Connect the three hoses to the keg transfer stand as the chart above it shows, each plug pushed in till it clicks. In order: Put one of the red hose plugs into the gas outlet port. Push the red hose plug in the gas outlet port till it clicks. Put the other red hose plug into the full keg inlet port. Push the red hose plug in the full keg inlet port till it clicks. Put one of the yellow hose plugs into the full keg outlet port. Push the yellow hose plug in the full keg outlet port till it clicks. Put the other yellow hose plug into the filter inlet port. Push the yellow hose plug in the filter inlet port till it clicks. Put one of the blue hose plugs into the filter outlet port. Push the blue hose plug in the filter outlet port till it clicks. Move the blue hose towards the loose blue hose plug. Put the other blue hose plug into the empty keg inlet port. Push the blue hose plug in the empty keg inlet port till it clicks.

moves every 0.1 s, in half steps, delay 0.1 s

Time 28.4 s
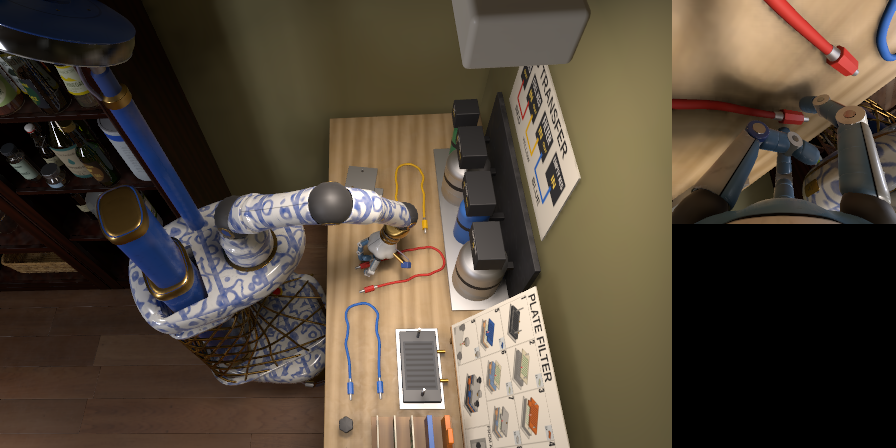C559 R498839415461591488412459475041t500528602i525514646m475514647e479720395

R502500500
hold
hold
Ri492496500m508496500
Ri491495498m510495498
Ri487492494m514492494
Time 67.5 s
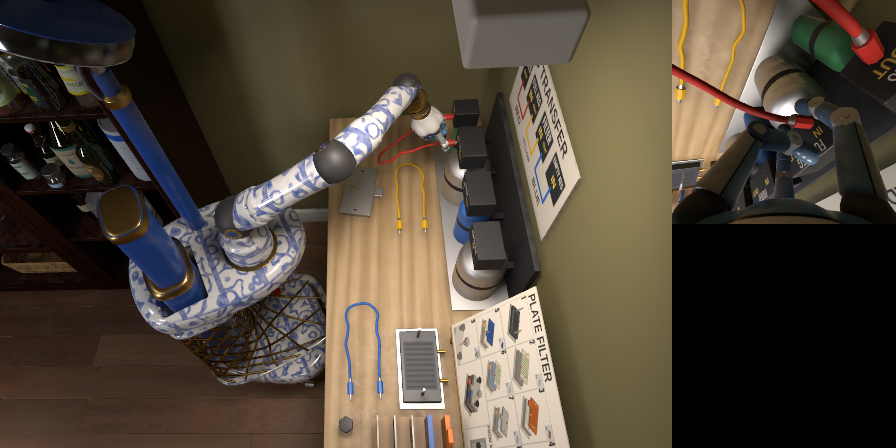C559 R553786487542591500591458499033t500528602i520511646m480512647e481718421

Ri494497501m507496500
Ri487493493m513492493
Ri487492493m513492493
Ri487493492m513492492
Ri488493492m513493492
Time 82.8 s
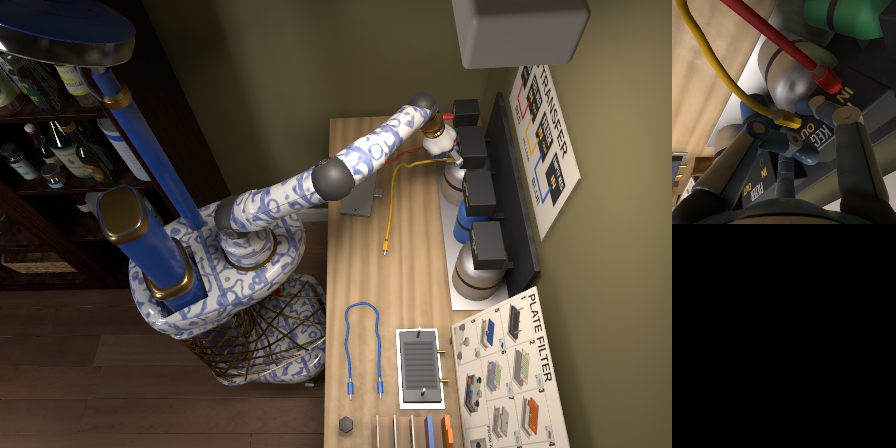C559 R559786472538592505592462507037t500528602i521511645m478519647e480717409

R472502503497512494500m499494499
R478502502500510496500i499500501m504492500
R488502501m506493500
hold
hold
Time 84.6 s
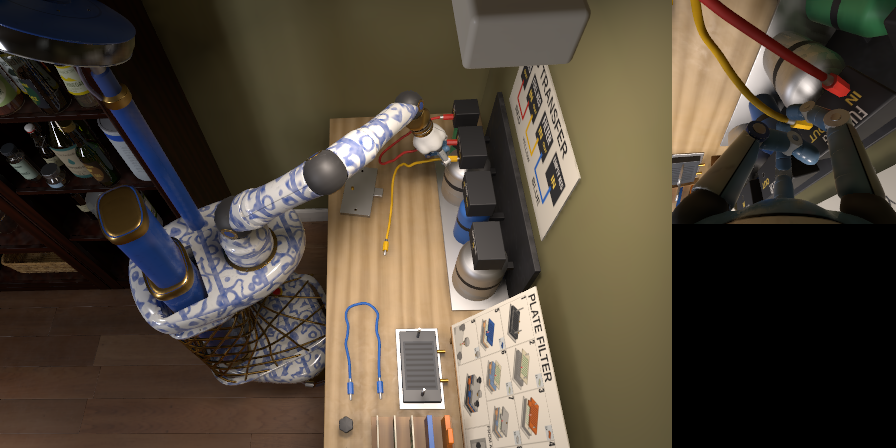C559 R554786472542591501591458500020t500528602i510505643m488506643e476712410

Ri487494492m514496492
hold
Rt500500498
Rt500499497i488496492
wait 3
R504500502
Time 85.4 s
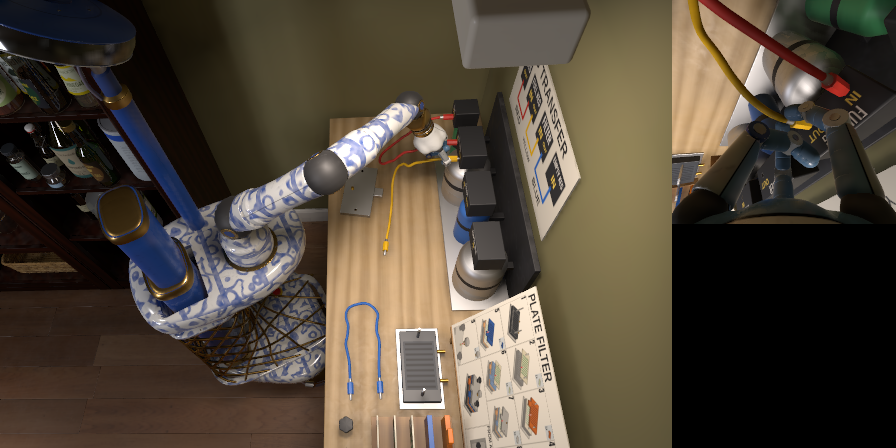C559 R554786472542591501591458500017t500527599i509504642m488505642e476712410

R512500503
R516500502
R520500502t500501503
R522500502t500501502i489502495m513503495
R524500500t500500499i490505497m512506497
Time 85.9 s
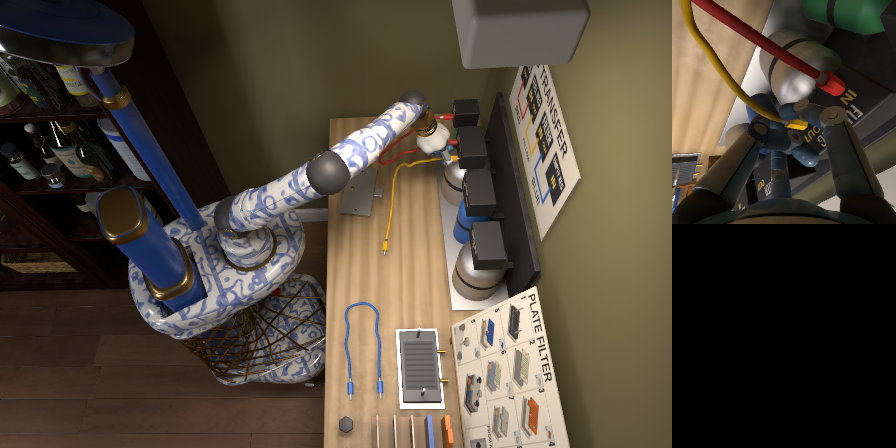C559 R556786473541591501591459500017t500528601i509497639m488497639e478714411

R528502499i491508498m512509498
R528502499i489505496m514507496
R526502497
R520502498
R508504499
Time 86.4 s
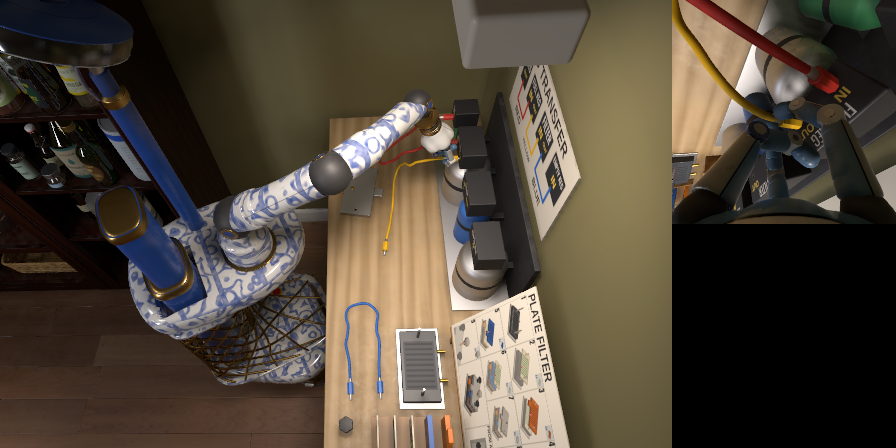C559 R559786473541591501591459500021t500527599i509491636m488490636e479716412

R496504500
R488504499
R486502499
R490500501t500501502
Rt500500499i488500494m514502494
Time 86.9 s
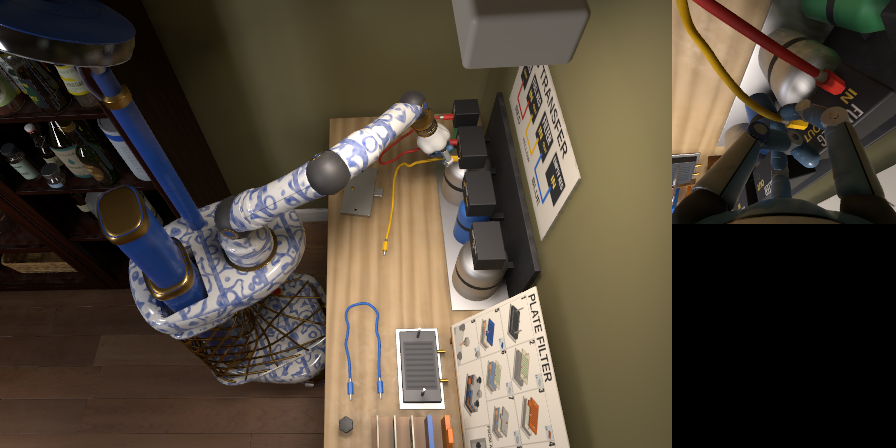C559 R556786472542591501591458500016t500527599i509500640m489499640e478714411

Ri488498493m514500493
Rt500500499
Ri506504500m495504500
Ri506504499m494504499
Rt500500501i506504499m494504499
Rt500500502i506503499m494504499
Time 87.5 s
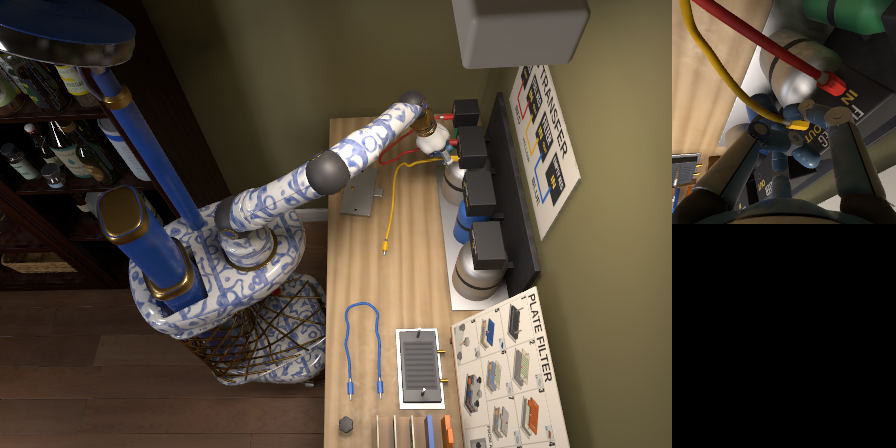C559 R556786473542591501591458500022t500528599i513504639m484501639e477714411

Ri507504499m494504498
Rt500500502i508504500m495505498
Ri509506504m490508503
Rt500500498i503504504m497506504
Ri499503503m502503503
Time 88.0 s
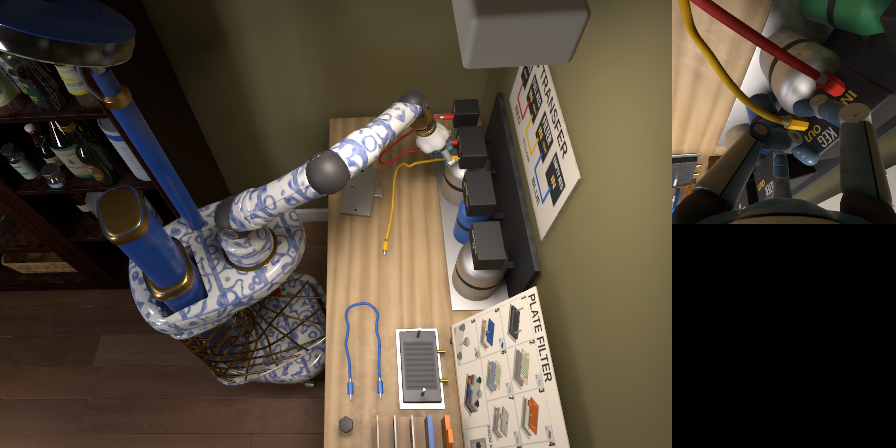C559 R556786473542591501591458500035t500528602i522509639m477508638e477714411

Ri498502503m505501503
Ri500502503m503501503
Ri501501503
Rt500500501i502501503m498502503
Ri501501502m498502503
R492498497498502500500t500500502
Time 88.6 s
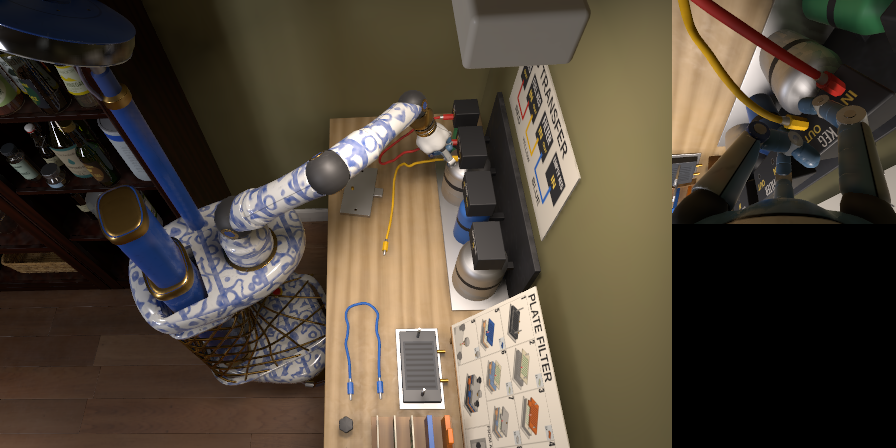C559 R556786473542591501591458500038t500528599i524513646m477513644e477714411

R485498495t500500502
R490498497
Rt500500501
hold
hold
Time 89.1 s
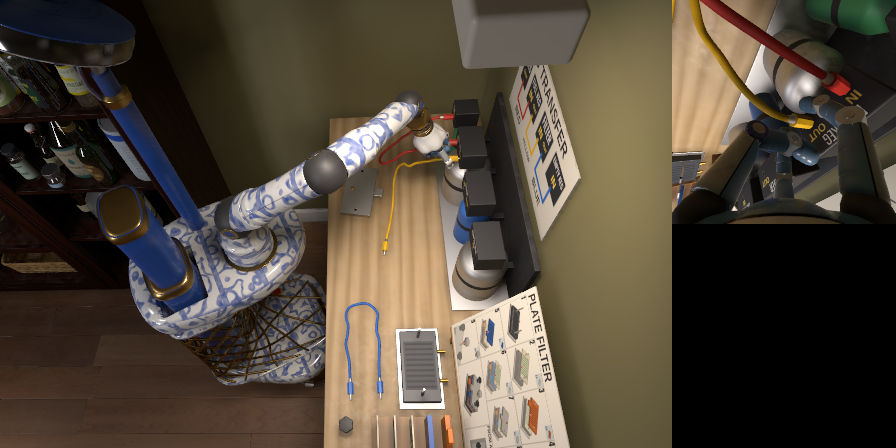C559 R554786472542591500591458499040t500528602i524514647m476514647e476712411

Ri493496500m507496500
Ri489494497m511494497
Ri487492494m513492494
Ri487492493m513492493
Ri488493493m512493493
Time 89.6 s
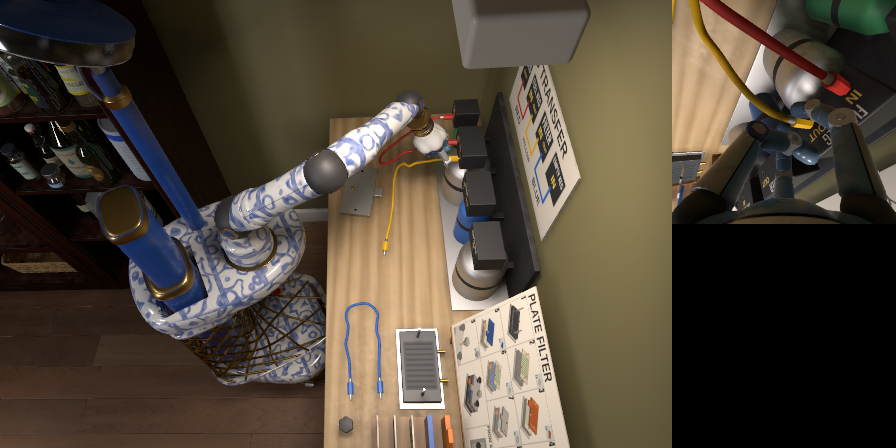C559 R554786472542591500591458499023t500528602i513507643m487507643e476712411

Ri489494495m511494494
Ri488495493m512494492
Ri489496494m512495493
Rt500500498
Rt500500497m512496493
hold
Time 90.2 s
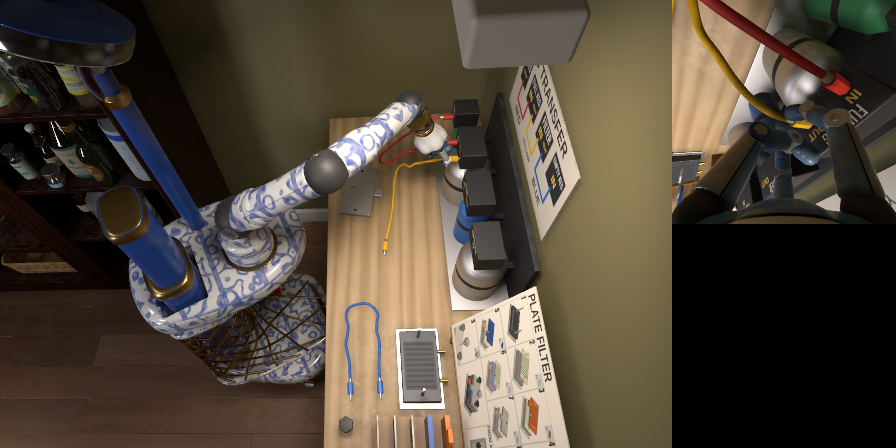C559 R554786472542591500591458499018t500528601i510504641m489504642e476713411

hold
R504500500
R512500501
R518500500
R520500500
R522502500t500500503
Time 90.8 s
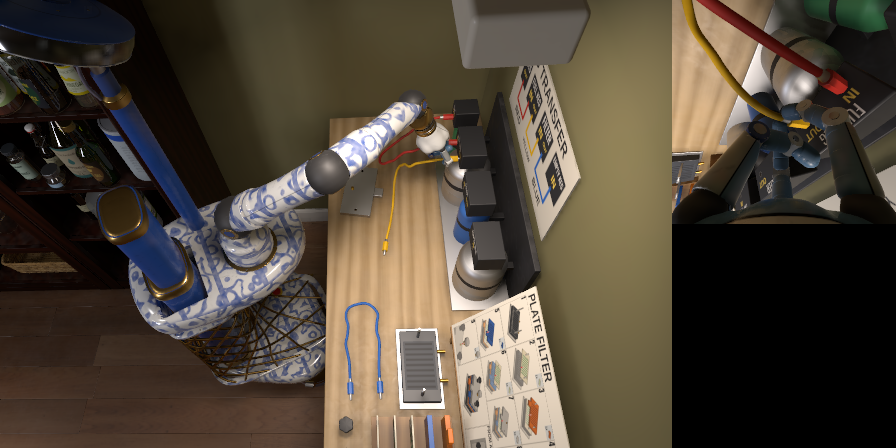C559 R556786472541591500591459499017t500528599i509498639m489499640e478714412

R524502502t500500502i491504497m512504496
R528502499t500500499i491507498m511507497
R530504499500500498500i493509500m510509499
Ri490506498m512507497
hold
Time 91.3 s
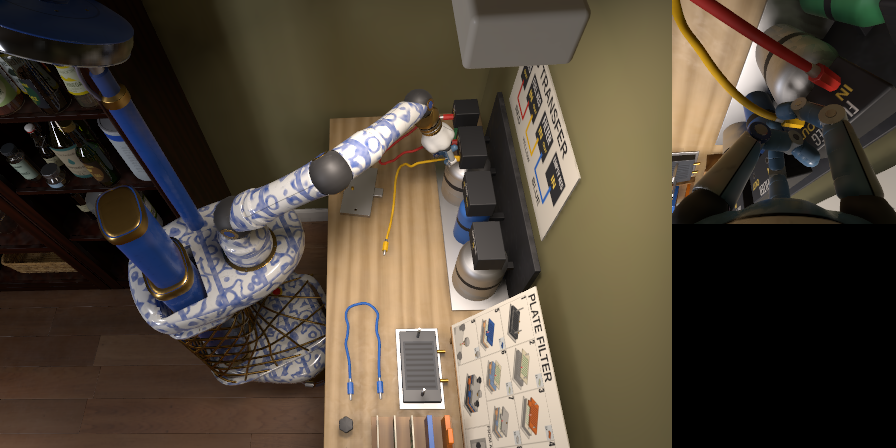C559 R559786472541591500591459499020t500528599i509493637m488492637e480716413

R506504499
R494504501
R486504499
R482504500
R488502499t500500503i490502496m512503495
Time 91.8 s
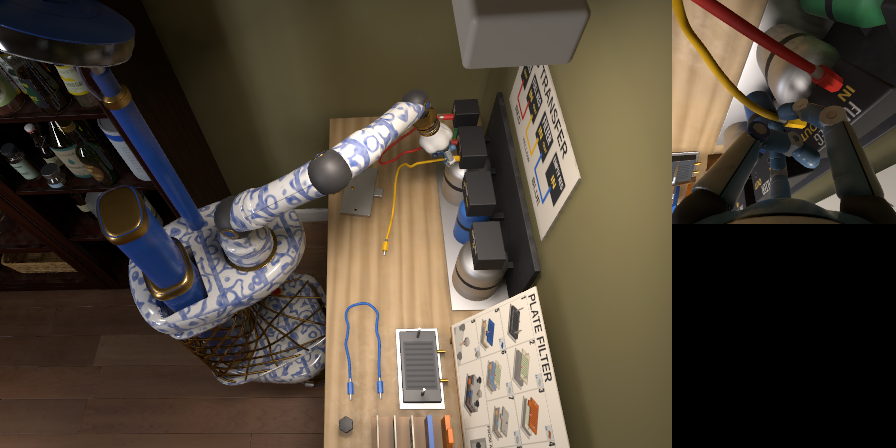C559 R557786472542591499591458499016t500528599i509499639m488498640e478714412

R494502499t500500502i489497494m513498493
Rt500500499
hold
Ri506504500m495503499
Ri506504499m495504499
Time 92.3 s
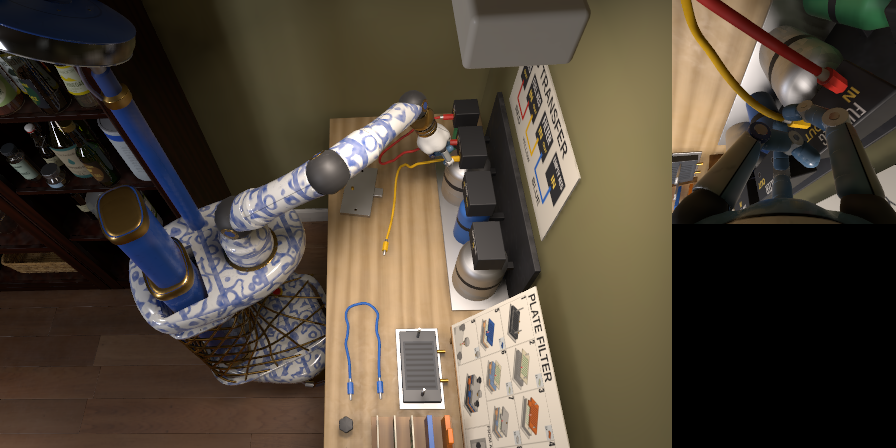C559 R556786472542591500591458499017t500528599i510502640m488502640e477714411

Rt500500501i505505499m495505499
Ri507505500m494505499
Rt500500502i511508505m489509504
Rt500500502i509506505m493507505
Rt500500502i505504504m498504504
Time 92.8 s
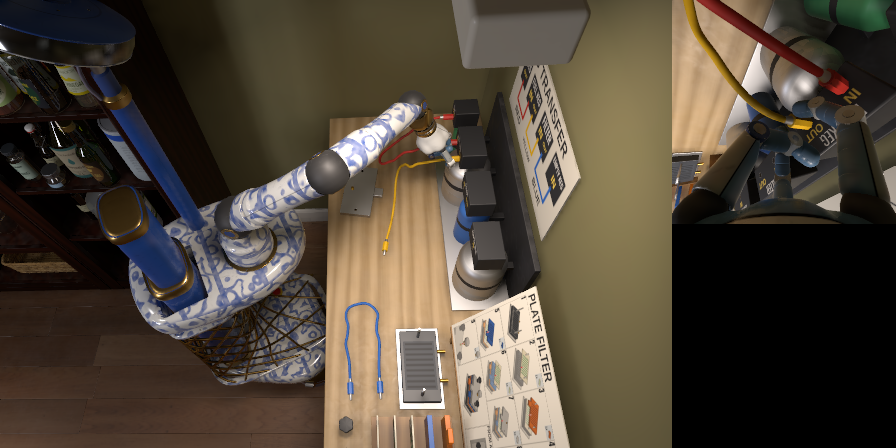C559 R556787472542591500591458499034t500528600i521510642m478510641e477714411

Ri502503503m500502503
Rt500500501m499501503
Ri501501502
Rm499501501
hold
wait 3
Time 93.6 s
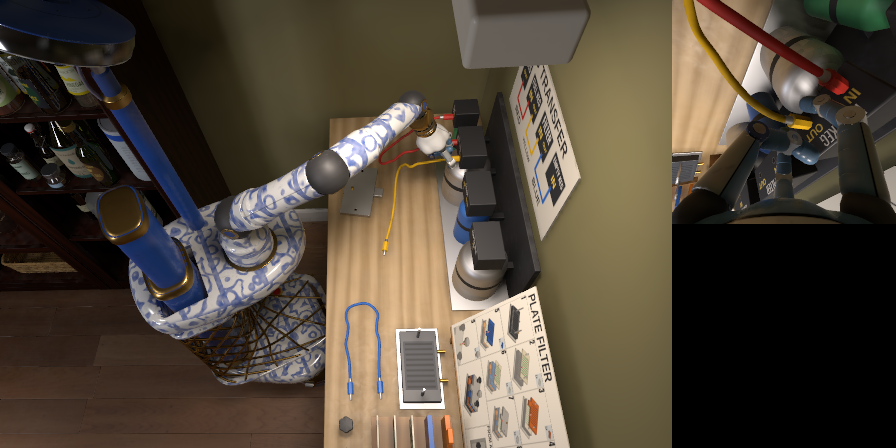C559 R556787472542591500591458499041t500528602i525514647m475514646e477714411

hold
R500502500
hold
hold
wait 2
R494480501500502500500
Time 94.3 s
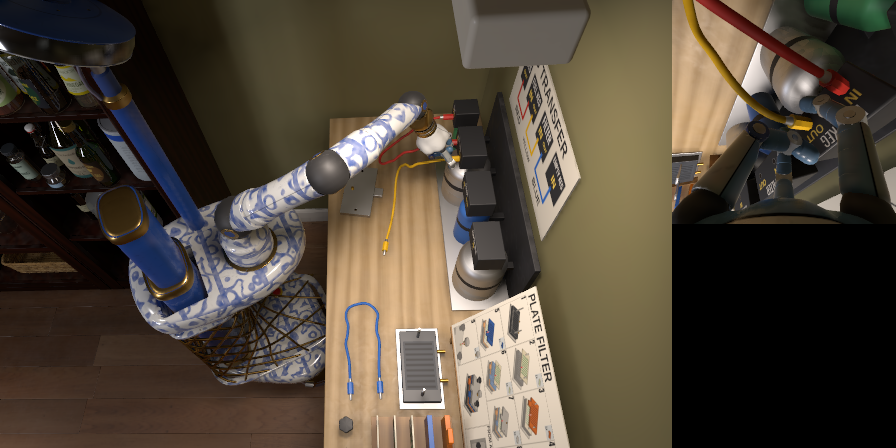C559 R556787472542591500591458499041t500528602i525514647m475514646e477714411

R488460499500506500500
R477448494500516500500
R469448489500526500500
R460472478500542500500
R452504464500556502500
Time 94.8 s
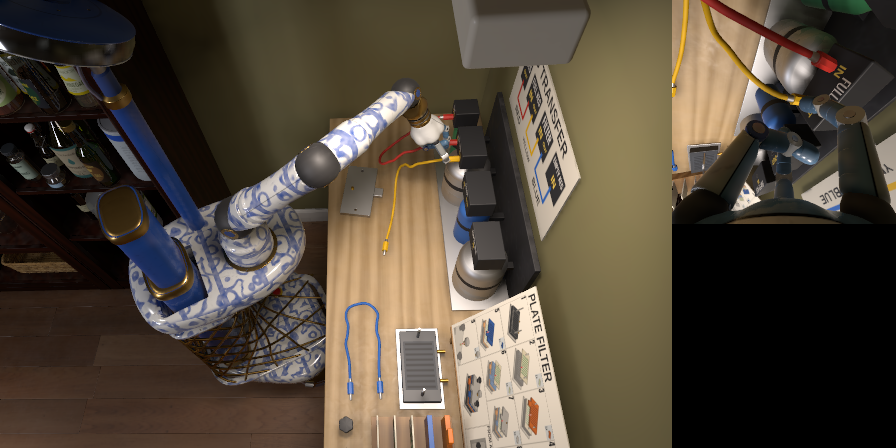C559 R550776470542591494589458485041t500528602i525514647m475514646e472708412

R449534455500564502500
R445554447498566502500
R440568445498566502500e496496504
R439574448500564500500e502502502
R436580446500564500500
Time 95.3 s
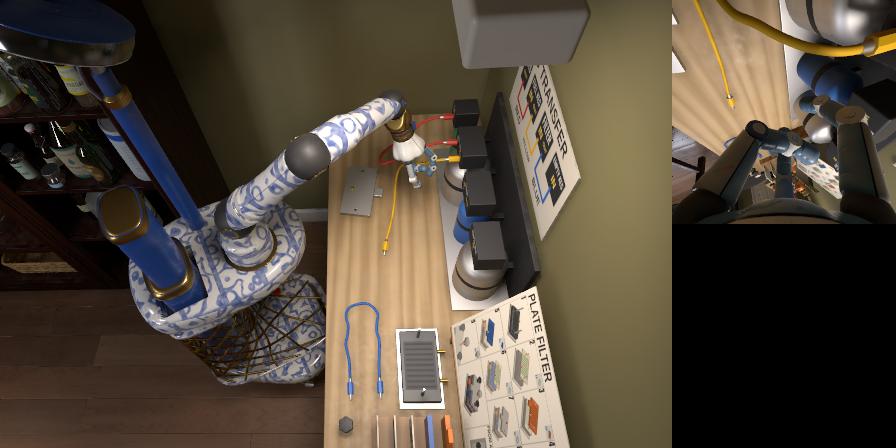C559 R535789456530591472566458437041t500528602i525514647m475514646e468703415

R438582444500566502500
R440582443500566502500
R444580445500566502500
R453574452500562502500
R464568459500558500500
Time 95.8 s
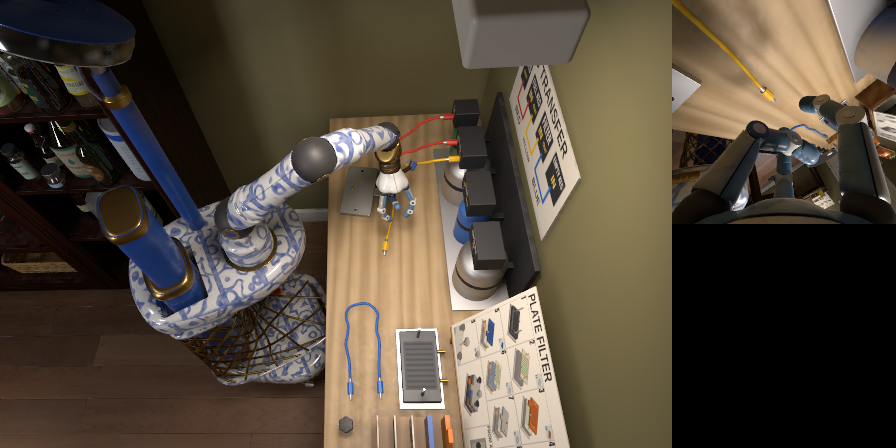C559 R518811440508591460518459411041t500528602i525514647m475514646e471706415

R475558470500550500500
R482546480502540500500
R491536489502528500500
R497526494500518500500
R502514500
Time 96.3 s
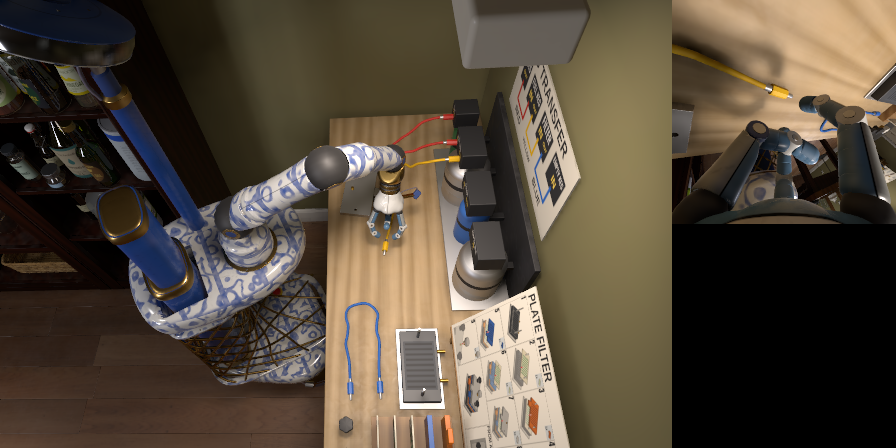C559 R512825434492591460482459410041t500528602i525514647m475514646e478714414

R500504500
hold
hold
R500516500
R500536500498500502500
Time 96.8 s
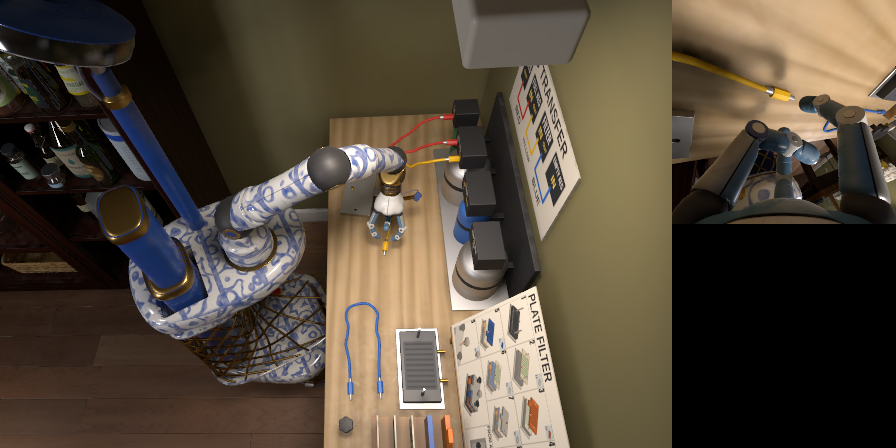C559 R512827434492591460482459411041t500528602i525514647m475514646e479715414

R500550500496500502500
R500554500
R502544500
R500530500
R500516500
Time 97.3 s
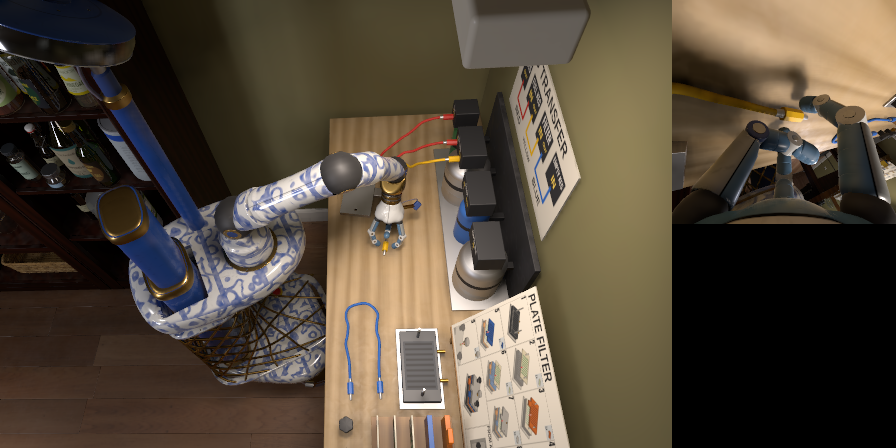C559 R513839434491590458482457411041t500528602i525514647m475514646e484722417

hold
hold
hold
Ri492496500m507496501
Ri490495498m510494498
Ri487492494m513492494
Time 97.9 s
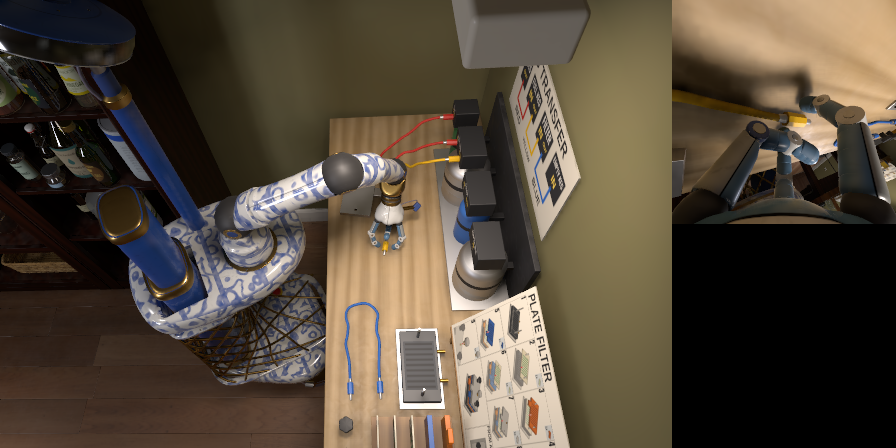C559 R513840434491590458482457411037t500528602i522513647m478513647e485723417

Ri489493494m513492493
Rm513493493
Ri493497497m513494492
Rm514496492
Rm515498492
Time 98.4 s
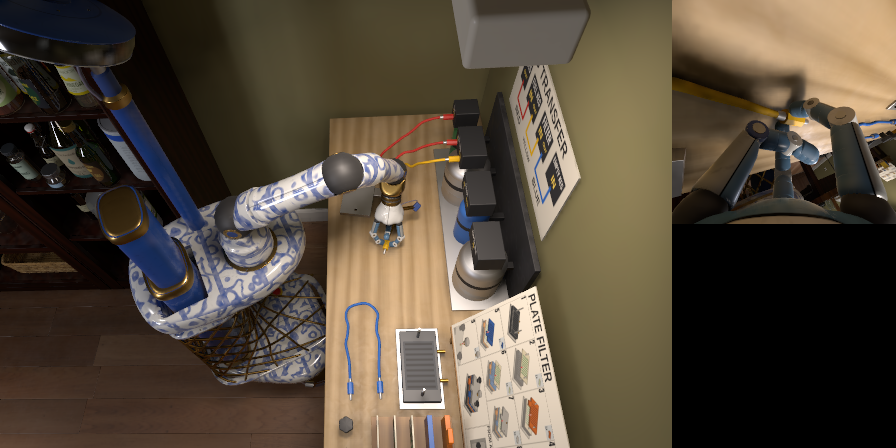C559 R512840434491590458482457411022t500528602i516506643m488504642e485723417

Rm516501491
Rm517502491
Rt500500498
hold
hold
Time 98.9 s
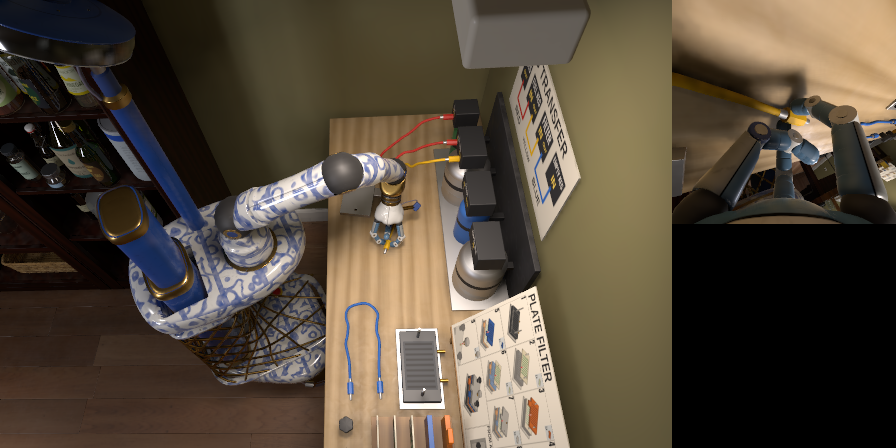C559 R512840434491590458482457411023t500528602i518506644m491506640e484723417

hold
hold
Ri501501499m502501498
Rt500500501i506504499m494503499
Ri505505498
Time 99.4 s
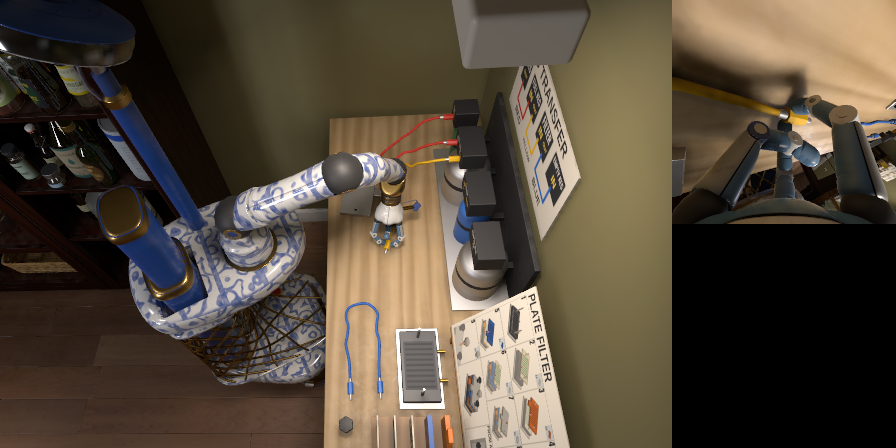C559 R512840434491590458482457411023t500528600i519506644m491506640e484723417

Rt500500502i505505498m493503499
Ri505505501m490505502
Rt500500498i501503503m488506505
Ri498501503m494503504
Ri498500502m498501503
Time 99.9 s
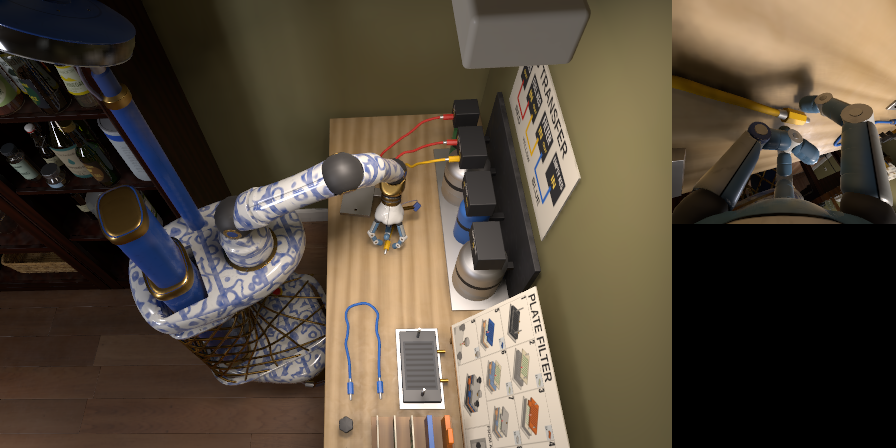C559 R512840434491590458482457411040t500528601i526514644m478513642e485723417

Ri499500502m499500503
hold
Rt500500501i500501501
Rm499500501
Rt500500502
R504498504t500500502
R509496505
hold
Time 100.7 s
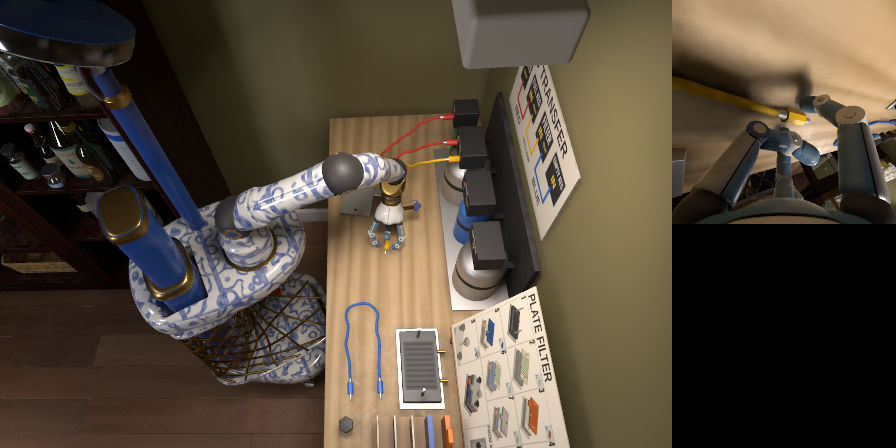C559 R513840434491590458482457411041t500528602i525514647m475514646e485723417

hold
hold
hold
Ri494497501m506497501
Ri487492495m513493495
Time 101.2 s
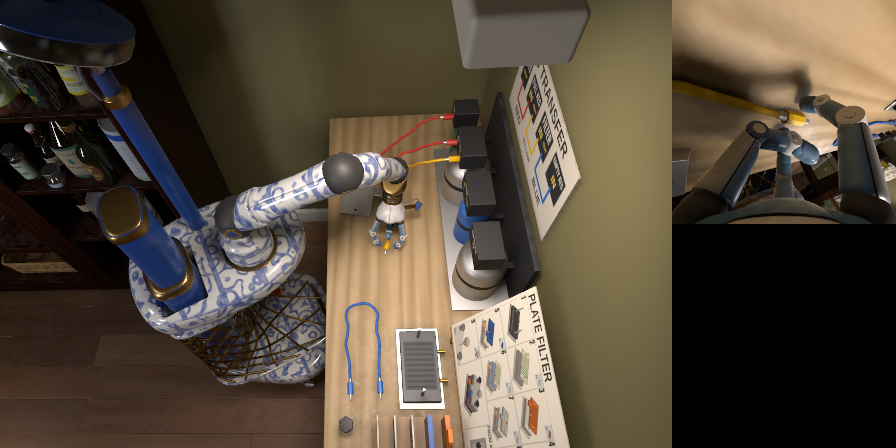C559 R514839435491590458482457411040t500528602i524514647m476513647e485724417

Ri486492494m514493494
Ri487492494m513493494
Ri488493493m512494494
Ri486495492m513494493
Ri487497493m513496493
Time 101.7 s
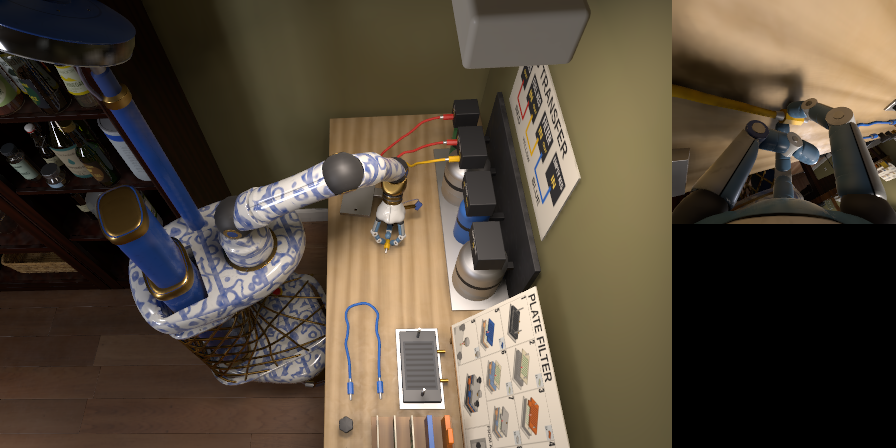C559 R514839435491590458482457411022t500528602i514504642m486505642e485724417

Ri487499494
Rt500500499
Rt500500498
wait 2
R496490496498492500500
R489480489498484500500
R482468482500476500500
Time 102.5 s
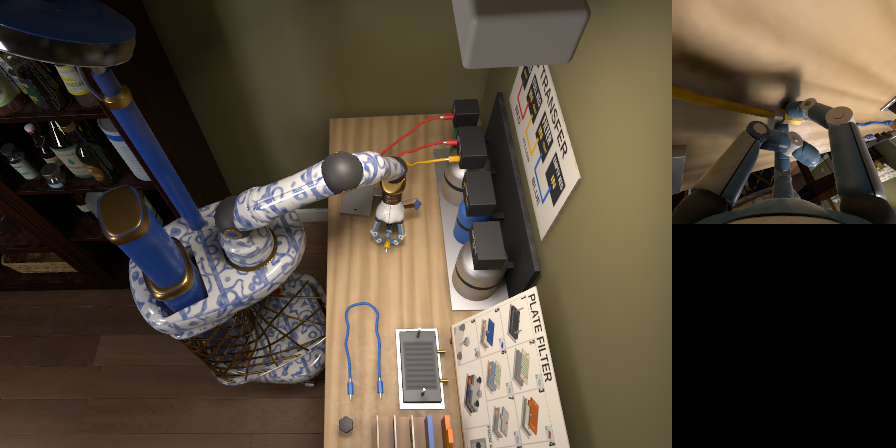C559 R513838434493590457486457411022t500528600i513504642m486504642e484723417

R480454476500468500500
R473438472500458500500
R473424472500452500500
R489416489500452502500e427432475
R507416507500454502500e436446480
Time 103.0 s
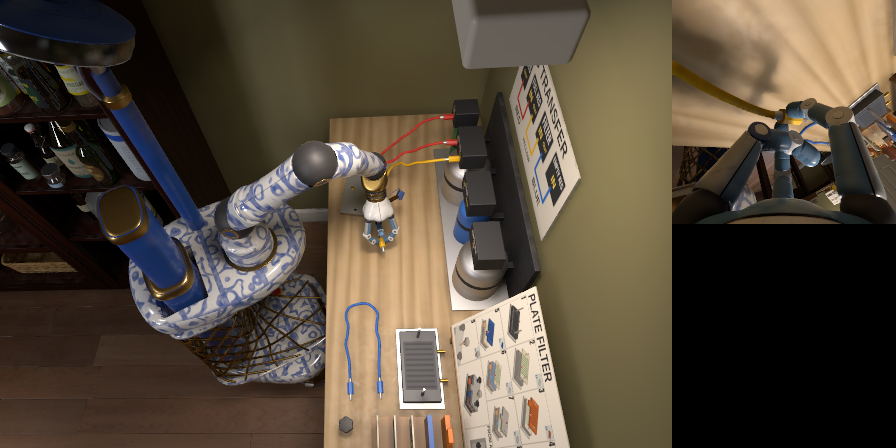C559 R508820428511590459523457412022t500528600i513504642m486504642e467703411

R522428520500448502500
R531442525502440502500
R541450528502438502500
R547450532502438502500
R558446539502438502500
